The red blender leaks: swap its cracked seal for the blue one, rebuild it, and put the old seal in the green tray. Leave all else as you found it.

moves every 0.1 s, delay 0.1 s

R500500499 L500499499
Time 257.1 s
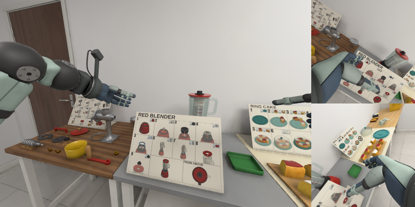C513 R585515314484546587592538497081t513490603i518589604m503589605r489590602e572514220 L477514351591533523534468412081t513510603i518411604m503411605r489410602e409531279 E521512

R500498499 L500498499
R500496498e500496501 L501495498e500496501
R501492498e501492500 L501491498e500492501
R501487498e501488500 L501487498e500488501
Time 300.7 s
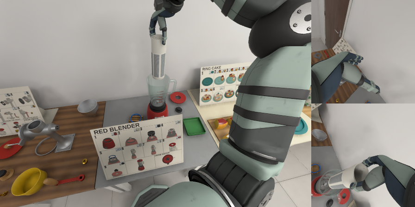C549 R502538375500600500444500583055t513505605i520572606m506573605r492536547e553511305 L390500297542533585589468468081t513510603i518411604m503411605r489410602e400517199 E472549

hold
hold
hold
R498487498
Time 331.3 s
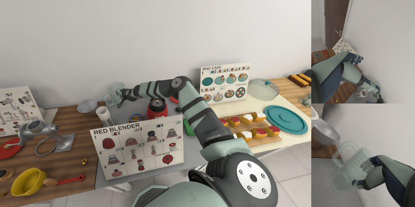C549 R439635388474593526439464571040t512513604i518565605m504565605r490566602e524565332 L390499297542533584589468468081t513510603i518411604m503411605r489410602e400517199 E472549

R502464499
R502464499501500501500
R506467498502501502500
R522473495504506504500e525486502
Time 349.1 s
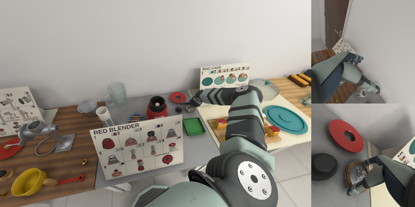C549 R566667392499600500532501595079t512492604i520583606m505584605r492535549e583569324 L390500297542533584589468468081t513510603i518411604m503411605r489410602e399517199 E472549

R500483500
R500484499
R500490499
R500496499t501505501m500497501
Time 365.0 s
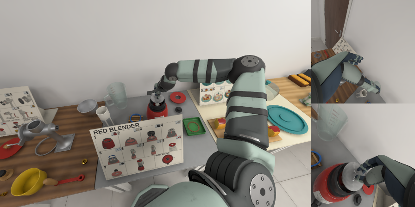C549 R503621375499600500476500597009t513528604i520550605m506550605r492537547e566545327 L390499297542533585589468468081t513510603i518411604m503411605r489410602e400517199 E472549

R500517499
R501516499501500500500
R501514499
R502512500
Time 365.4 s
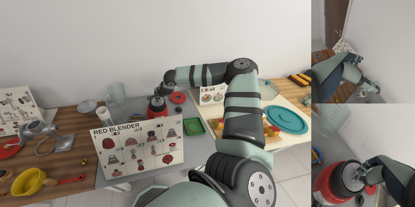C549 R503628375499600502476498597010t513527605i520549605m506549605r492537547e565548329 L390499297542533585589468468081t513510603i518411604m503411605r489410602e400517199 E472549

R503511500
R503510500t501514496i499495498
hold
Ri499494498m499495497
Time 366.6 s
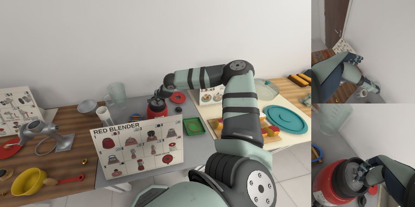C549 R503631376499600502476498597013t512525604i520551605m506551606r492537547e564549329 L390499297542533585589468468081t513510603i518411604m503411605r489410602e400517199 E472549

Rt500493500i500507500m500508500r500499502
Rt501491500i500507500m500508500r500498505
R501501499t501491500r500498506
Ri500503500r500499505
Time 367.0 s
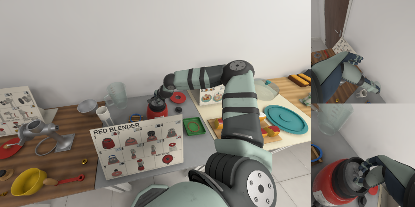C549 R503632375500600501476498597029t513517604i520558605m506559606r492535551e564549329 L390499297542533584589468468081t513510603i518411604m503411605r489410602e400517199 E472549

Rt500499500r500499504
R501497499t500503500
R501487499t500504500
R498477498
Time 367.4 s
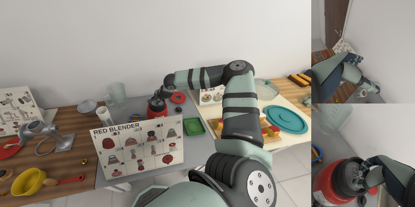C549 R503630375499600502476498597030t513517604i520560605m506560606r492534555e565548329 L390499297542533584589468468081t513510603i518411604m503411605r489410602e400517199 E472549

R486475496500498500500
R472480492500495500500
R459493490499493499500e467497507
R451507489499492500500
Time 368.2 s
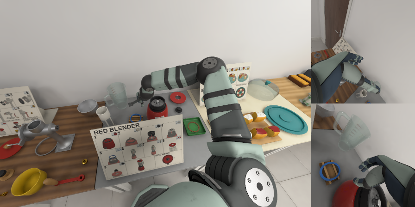C549 R473634369500600500461500592029t513519604i520560605m506560606r492534555e540550332 L390500297542533585589468469081t513510603i518411604m503411605r489410602e400517199 E472549

R475546493500496501500
R483548495500497500500
R491541497501497500500e484531502
R497531498
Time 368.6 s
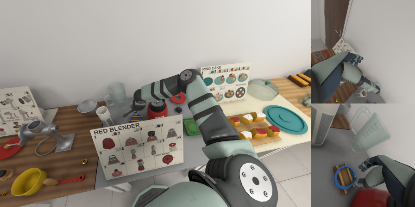C549 R464653367501600500456500590029t513519604i520560605m506560606r492534555e529562333 L390499297542533585589468468081t513510603i518411604m503411605r489410602e400517199 E472549

R500516499
R501504499500500501500
hold
hold
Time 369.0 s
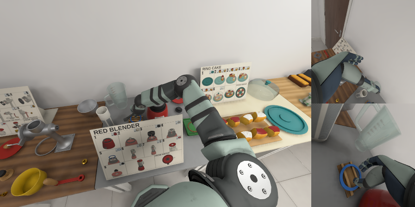C549 R464657366500600500455500589029t513519604i520560605m506560606r492534555e528565333 L390499297542533585589468468081t513510603i518411604m503411605r489410602e400517199 E472549

Rt499492500i497508500m498508500
Rt496480500i497518500m498514501
Rt495476500i498517500m498517502
Rt496479498i500515499m499518500
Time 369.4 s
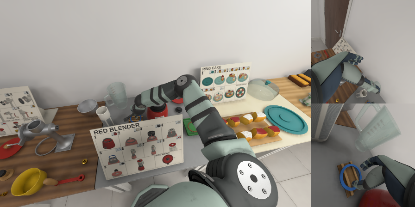C549 R464657366500600500455500589060t510502605i518575606m504573607r492534555e529565333 L390499297542533585589468468081t513510603i518411604m503411605r489410602e400517199 E472549

Rt497483496i500511499m500518499
Ri500509498m500518497
Ri500507499
R501500500i500506499m500507498
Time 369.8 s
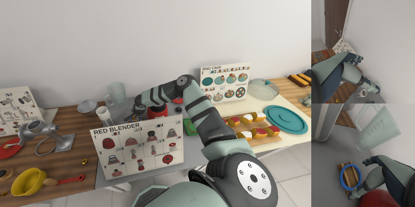C549 R464657366500600500455500589081t507486601i518588604m504594605r492534555e529565333 L390499297542533585589468468081t513510603i518411604m503411605r489410602e400517199 E472549

Ri500505499
Ri501505498
hold
hold
R501511500
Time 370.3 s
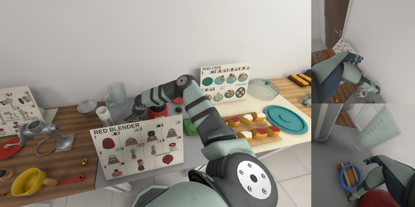C549 R464658367500600500455500589081t507485601i519594602m504597604r492534555e529565333 L390499297542533585589468468081t513510603i518411604m503411605r489410602e400517199 E472549

R500522500499500500500
R500525500
R500519500
R501511499
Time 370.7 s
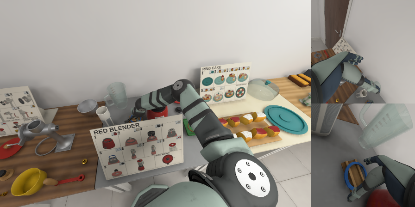C549 R464666367500600499455501589081t507485601i519594602m504597604r492534555e526570333 L390499297542533585589468468081t513510603i518411604m503411605r489410602e400517199 E472549

hold
hold
hold
Rt506506503i501494503m502491501
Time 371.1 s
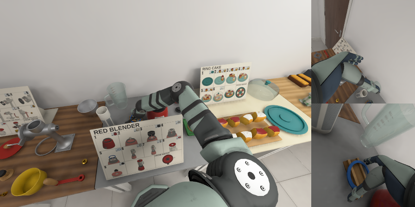C549 R463668367500600499455501589081t507485601i519594602m504597604r492534555e526572333 L390499297542533585589468468081t513510603i518411604m503411605r489410602e400517199 E472549

Rt506509504i501491503m502488501
hold
Ri500493501m500494500
Rt501505500i500494500m500495500
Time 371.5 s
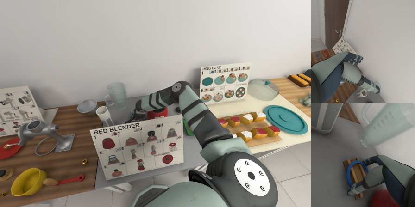C549 R464668367500600499455501589081t512492604i520585605m505586605r492534555e526572333 L390499297542533585589468468081t513510603i518411604m503411605r489410602e400517199 E472549

Rt500502500i500499500m500499500
Rt500507502i500499501m500498501r500500499
Rt500509502i500498501r500500497
Rt500509502i500495501m500495500
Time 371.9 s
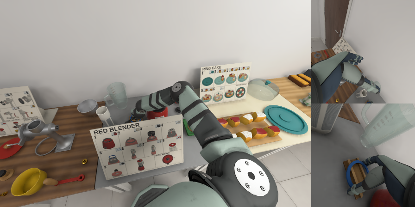C549 R464668367500600499455501589078t513494604i520584605m505585605r492534554e526572333 L390499297542533585589468468081t513510603i518411604m503411605r489410602e400517199 E472549

hold
Rr500500498
Rr500500498
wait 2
Rr500501499
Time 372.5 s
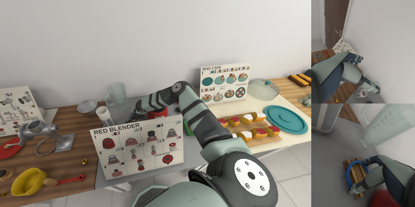C549 R464668367500600499455501589077t513494604i520583605m505584605r492534550e526572333 L390499297542533585589468468081t513510603i518411604m503411605r489410602e400517199 E472549

hold
R501496500
R501493500r500501499
R501488500
R502484499
R501483499
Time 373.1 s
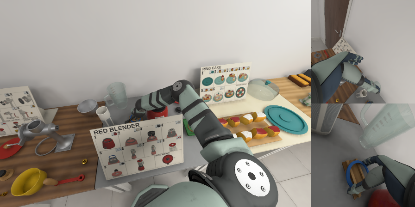C549 R464665367500600499455501589077t513494604i520583605m505584605r492535549e526570333 L390499297542533585589468468081t513510603i518411604m503411605r489410602e400517199 E472549

R501486499
R501491500
hold
hold
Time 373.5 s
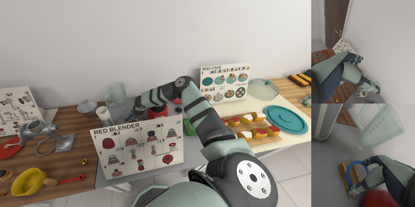C549 R464660367500600499455501590077t513494604i520583605m505584605r492535549e527566333 L390499297542533585589468468081t513510603i518411604m503411605r489410602e400517199 E472549

hold
R494490497501500498500
R488478496502500495500
R492464497504500491500e484481493
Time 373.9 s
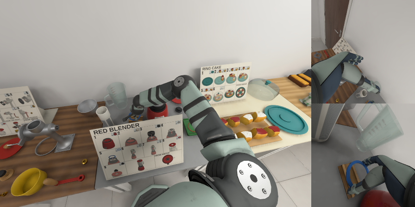C549 R461655366503600501455501589077t513494604i520583605m505584605r492535549e524563332 L390499297542533584589468468081t513510603i518411604m503411605r489410602e400517199 E472549

R502456498506500488500
R515454501507500487500
R526456504507500486500
R534460505506500487500
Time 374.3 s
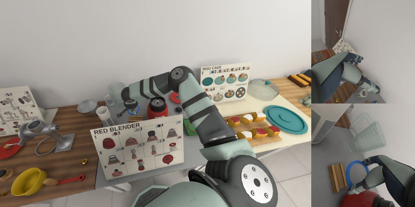C549 R467637367521597510455501589077t513494604i520583605m505584605r492535549e522551329 L390499297542533585589468468081t513510603i518411604m503411605r489410602e400517199 E472549

R537465506506500487500
R540469507506500488500
R542472508506500488500
R545479508505500489500
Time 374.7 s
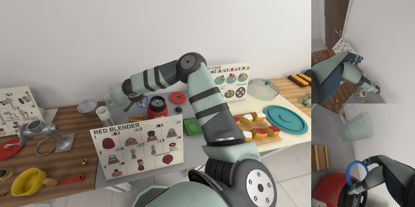C549 R481624370536592518455500589077t513494604i520583605m505584605r492535549e526542327 L390499297542533584589468468081t513510603i518411604m503411605r489410602e400517199 E472549

R546486508504500490500e518483496
R539494507503500493500
R529500505503500495500
R516502503
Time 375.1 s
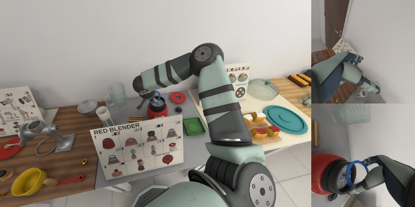C549 R499620374548585523455501589077t513494604i520583605m505584605r492535549e535535326 L390499297542533585589468468081t513510603i518411604m503411605r489410602e400517199 E472549

hold
hold
hold
hold
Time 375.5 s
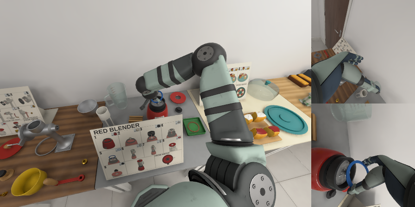C549 R501620374548584524455501589077t513494604i520583605m505584605r492535549e536535326 L390500297542533584589468468081t513510603i518411604m503411605r489410602e400517199 E472549

hold
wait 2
R502507499t499507502i499496501m501496501
R502513499500501500500
R501514499
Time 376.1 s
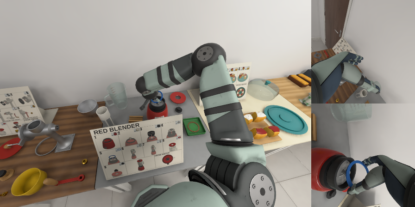C549 R501622374548584523455501589078t512493604i520583605m506584605r492535549e535537327 L390499297542533585589468468081t513510603i518411604m503411605r489410602e400517199 E472549

R501512500
R501510500
R501509499
hold
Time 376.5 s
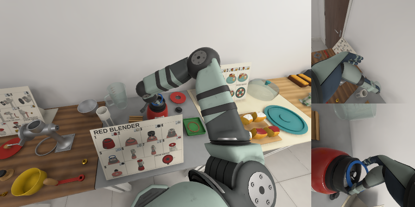C549 R501627374549584523456501590078t512493604i520583605m506584606r492535549e533540328 L390500297542533584589468468081t513510603i518411604m503411605r489410602e400517199 E472549

R501501499
hold
hold
Rt499493498i500503499m500504500
hold
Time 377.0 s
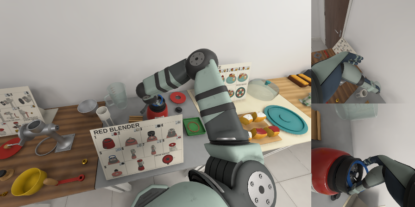C549 R501628374549584523456501590078t512493604i520583605m506584606r492535549e533540328 L390499297542533585589468468081t513510603i518411604m503411605r489410602e400517199 E472549

Rt499493497i501503499
Rt500495498i500503499m500504499
Rt500499500i499501500m499504500
Rt500502501m498504499
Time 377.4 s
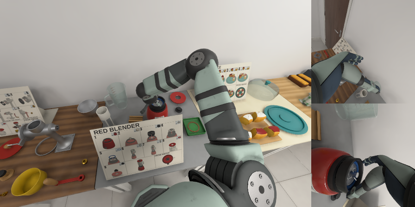C549 R501628374549584523456501590081t511486601i520587604m506589605r492535549e533540328 L390499297542533585589468468081t513510603i518411604m503411605r489410602e400517199 E472549

Rt500502501i499500500m498503499
Rt500499500i499501500m499503500
Rm499502500
Ri499501500m499502500
Ri500503499
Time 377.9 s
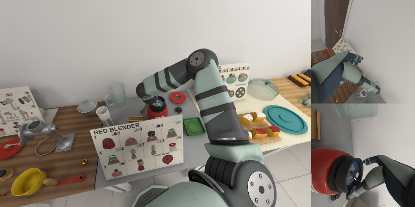C549 R501628374549584523456501590081t511485602i518589604m503594605r492535549e533540328 L390499297542533585589468468081t513510603i518411604m503411605r489410602e400517199 E472549

Ri500503499
R501498499i500503499
R501489499i500503499
R500478499500500501500
R494472501500498504500
R486472503500496508500
